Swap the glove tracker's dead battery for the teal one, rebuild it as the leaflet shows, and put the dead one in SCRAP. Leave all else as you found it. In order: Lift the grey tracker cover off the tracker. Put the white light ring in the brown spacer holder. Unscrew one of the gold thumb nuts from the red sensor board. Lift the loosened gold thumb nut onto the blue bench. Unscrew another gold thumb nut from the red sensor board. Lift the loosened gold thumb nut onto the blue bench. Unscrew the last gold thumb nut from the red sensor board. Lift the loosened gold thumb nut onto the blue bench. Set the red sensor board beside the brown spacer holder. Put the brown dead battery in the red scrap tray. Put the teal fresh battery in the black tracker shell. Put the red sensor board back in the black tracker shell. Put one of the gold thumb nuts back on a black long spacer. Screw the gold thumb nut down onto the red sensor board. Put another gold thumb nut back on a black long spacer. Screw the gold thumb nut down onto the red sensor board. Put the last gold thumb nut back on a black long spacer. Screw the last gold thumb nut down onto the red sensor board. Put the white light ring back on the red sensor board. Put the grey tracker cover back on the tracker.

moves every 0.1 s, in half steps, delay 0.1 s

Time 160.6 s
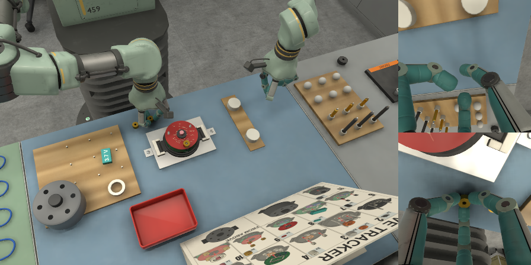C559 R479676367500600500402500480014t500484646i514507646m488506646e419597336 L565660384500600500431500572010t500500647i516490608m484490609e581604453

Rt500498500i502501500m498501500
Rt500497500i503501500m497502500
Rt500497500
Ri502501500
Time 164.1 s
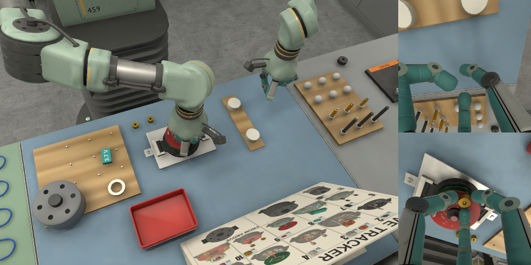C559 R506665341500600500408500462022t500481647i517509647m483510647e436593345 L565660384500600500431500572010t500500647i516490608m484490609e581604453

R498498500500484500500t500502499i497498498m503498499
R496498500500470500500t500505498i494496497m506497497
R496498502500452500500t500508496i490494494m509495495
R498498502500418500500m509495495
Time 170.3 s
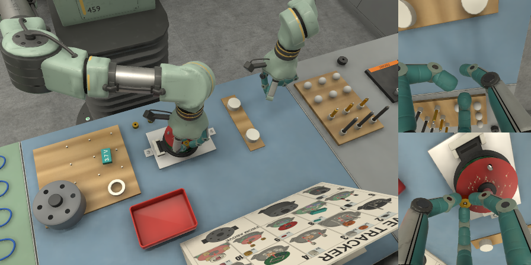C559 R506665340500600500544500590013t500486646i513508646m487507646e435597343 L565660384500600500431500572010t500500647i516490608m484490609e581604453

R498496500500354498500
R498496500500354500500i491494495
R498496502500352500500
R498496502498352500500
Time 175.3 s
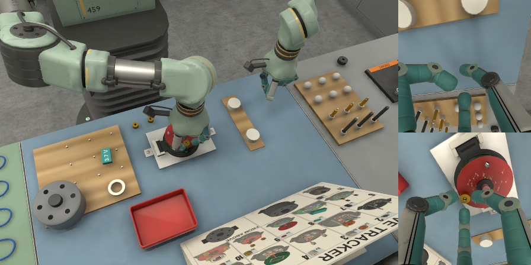C559 R506662341500600500572500570024t500480647i517510647m483510646e436596344 L565660384500600500431500572010t500500647i516490608m484490609e581604453

R498514500500638500500
R498508502500596500500
R496504502500550500500
hold
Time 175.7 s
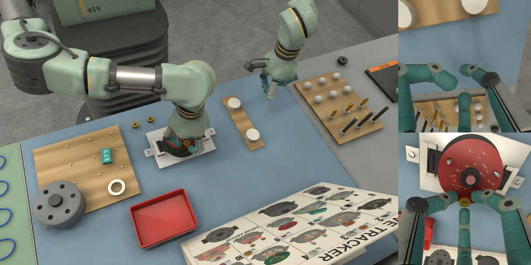C559 R506665341500600500600500504024t500480647i517510647m483510646e436599343 L565660384500600500431500572010t500500647i516490608m484490609e581604453

hold
hold
R498498502500496500500t500505500i496498500m504498500
R498498502500490500500i495497500
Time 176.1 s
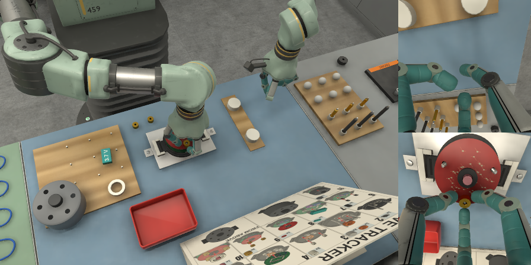C559 R506665341500600500600500500024t500480647i517510647m483510646e436599343 L565660384500600500431500572010t500500647i516490608m484490609e581604453

R498496502500474500500m504498500
R496496500498454498500t500504498i496497498m504498498
R496498500498418498500t500506497i493496496m507496496
R496498500500384500500t500507496i492495495m507496496
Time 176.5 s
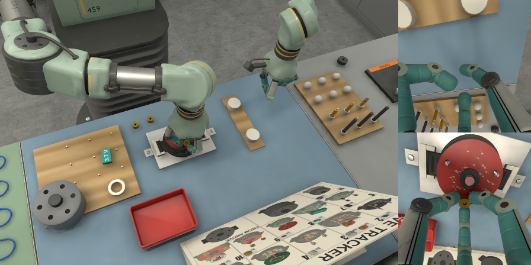C559 R506665341500600500598500519015t500485647i513508647m487507646e435598343 L565660384500600500431500572010t500500647i516490608m484490609e581604453

R498496500500362500500i492494495
R498496500500356500500t500507497i491493495m508496496
R498496500500354500500i491492494m509496496
R498496500498354500500
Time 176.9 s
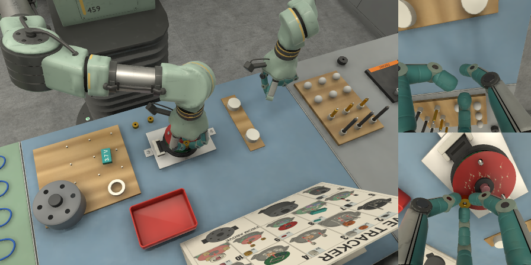C559 R506665341500600500554500584013t500486646i512508646m488507645e436596344 L565660384500600500431500572010t500500647i516490608m484490609e581604453

R498496500498354500500
R498496500500354500500
R498496500500352500500
R498496500500352500500
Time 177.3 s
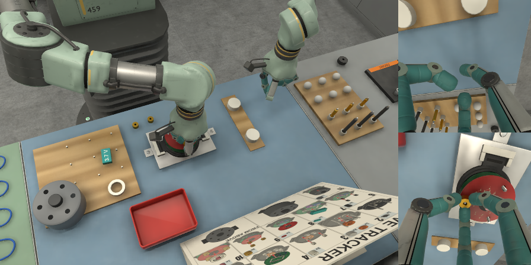C559 R506665341500600500470500595013t500486646i512508646m488507646e436594345 L565660384500600500431500572010t500500647i516490608m484490609e581604453

R498496500498352500500
R498496500498354500500
R498496500500354500500
R498496500500354500500
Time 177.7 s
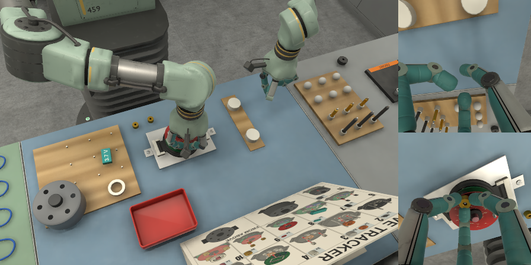C559 R506665341500600500407500537013t500486646i512508646m487507646e437592345 L565660384500600500431500572010t500500647i516490608m484490609e581604453

R498496500500354500500
R498496500500352500500
R498496502500352500500i492491495m510497495
R498496502500352498500
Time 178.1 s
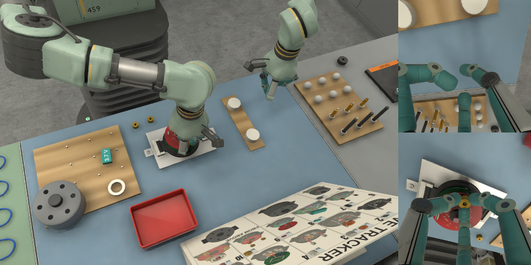C559 R506665341500600500413500451013t500486646i512508646m487507646e437591346 L565660384500600500431500572010t500500647i516490608m484490609e581604453

R498496502500354498500
R498498500500354500500
R498498502500354500500
R498496502500354500500
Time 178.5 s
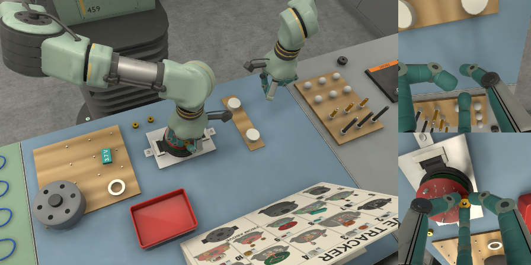C559 R506665341500600500482500402013t500485646i513507646m488507645e437590346 L565660384500600500431500572010t500500647i516490608m484490609e581604453

R498496502500352500500
R498496502500360500500
R498498502500402500500
R498498502500450500500
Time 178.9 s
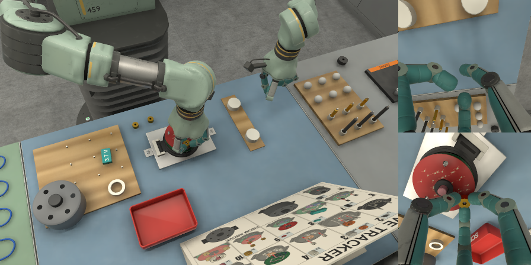C559 R506665341500600500563500422013t500485646i513507646m488507645e437589346 L565660384500600500431500572010t500500647i516490608m484490609e581604453

Rt500506497i493493496m507498497
Rt500505498i495494497m505499498
hold
R498496502t500504498i496495497m504499498
R498492502500502498500t500502499i498499499m501500499
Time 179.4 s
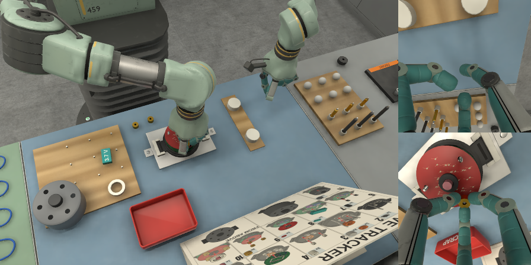C559 R506665341500600500572500431013t500485646i513507646m488507645e437589346 L565660384500600500431500572010t500500647i516490608m484490609e581604453

R498488502500508498500t500499500i500501500m499500500
R498482502500526498500t500498500i502501500m499501500
R498478502500552500500t500497500i503501500m498501500
R496480502500588500500i503501500m498501500
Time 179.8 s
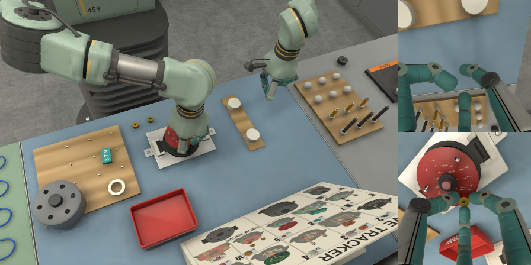C559 R506663341500600500562500422017t500482647i514508646m486508646e437588346 L565660384500600500431500572010t500500647i516490608m484490609e581604453

R496488502500618500500t500498500i502501500m498501500
R496492500500636500500i502501500m498501501
R496496500500644500500i501501500m498501501e504514498
R498496502500646500500
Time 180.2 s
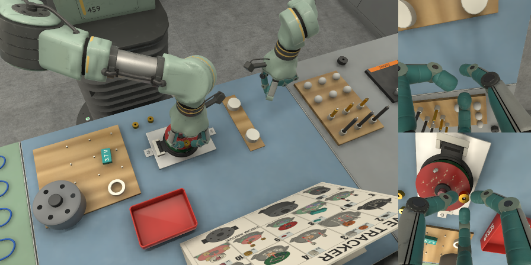C559 R506661340500600500491500400022t500481647i517509646m484509646e437587346 L565660384500600500431500572010t500500647i516490608m484490609e581604453

R498498502500646500500
R498498502500646500500m499501500
R496498502500646500500
R496496502500646498500
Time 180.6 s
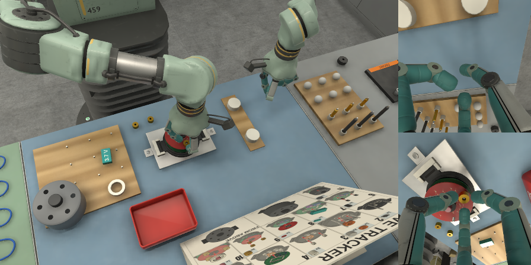C559 R506661341500600500417500444023t500481647i517510646m483510646e437589346 L565660384500600500431500572010t500500647i516490608m484490609e581604453

R496496502498646498500
R498496502500646500500
R498498502500646500500
R498498502500646500500
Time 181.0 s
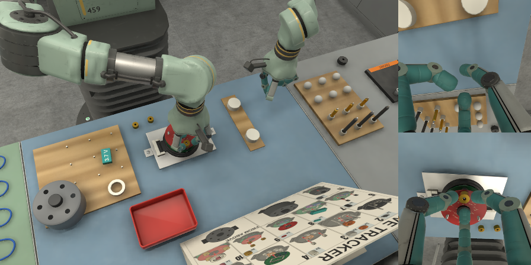C559 R506661340500600500401500517023t500481647i517510646m483510646e436589346 L565660384500600500431500572010t500500647i516490608m484490609e581604453

R498498502500646500500
R496498502500646500500
R496498502500646500500
R496498502500646500500
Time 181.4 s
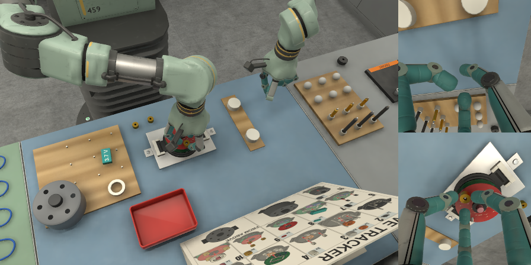C559 R506661340500600500450500587023t500481647i517510646m483510646e436590345 L565660384500600500431500572010t500500647i516490608m484490609e581604453

R498496502500646500500
R498496502500646498500e502518496
R498498502500646498500
R496506502500646500500
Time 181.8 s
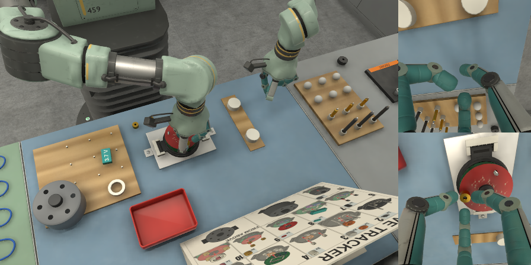C559 R506661341500600500545500589023t500481647i517510646m483510646e436593344 L565660384500600500431500572010t500500647i516490608m484490609e581604453

R496512502500646500500
R498516502500646500500
R498514502500638500500
R498510502500598500500
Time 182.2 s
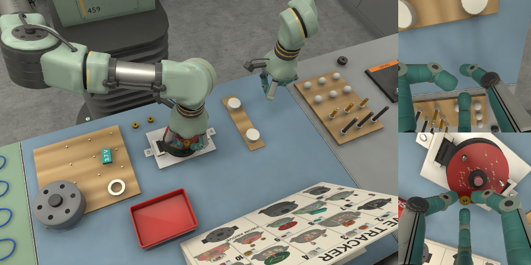C559 R506664341500600500595500532023t500481647i517510646m483510646e436595344 L565660384500600500431500572010t500500647i516490608m484490609e581604453

R496502500500552500500
hold
hold
hold
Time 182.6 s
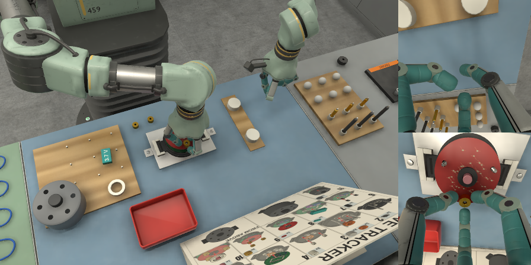C559 R506665340500600500600500500023t500481647i517510646m483510646e436598344 L565660384500600500431500572010t500500647i516490608m484490609e581604453

R498498502500496500500t500504500i497498500m503498500
R498498502500488500500t500505500i496498500m504498500
R498498502500472500500m504498500
R496496502500452498500t500502499i497499499m503498499
R496496500500418498500t500505498i494496497m506496497
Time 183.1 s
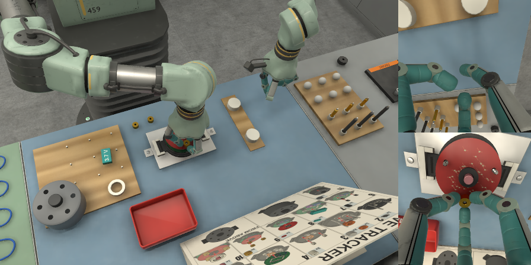C559 R506665340500600500600500507017t500484647i514508647m486508647e436597344 L565660384500600500431500572010t500500647i516490608m484490609e581604453

R496498500500386500500t500504498i496497498m504498498
R498498500498364500500m504498498
R500496502498356500500t500504498i495496497m505498497
R498496502498354500500t500505498i494495497m506497497
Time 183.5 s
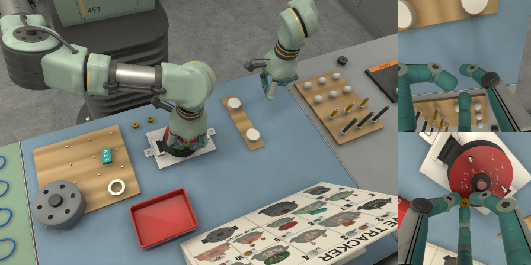C559 R506665340500600500571500570014t500485646i513509646m487507646e436595344 L565660384500600500431500572010t500500647i516490608m484490609e581604453

R498496502500354500500i493494496m507497497
R498496502500354500500t500506497i492493495m507496496
R498496502500354500500t500507497m509496496
R498496500500352500500t500507496i492493495m509496495
